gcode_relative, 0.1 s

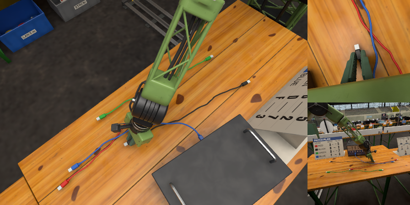R 1128 110 4, 41 -8 -91, -20 -98 0, 13. Base. Camera 1148 318 726, -25 -34 -91, -75 66 -4

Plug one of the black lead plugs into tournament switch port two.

G91 G1 X-1.4 Y0.9 Z7.0 A0.0 B0.0 C3.0 S6.9
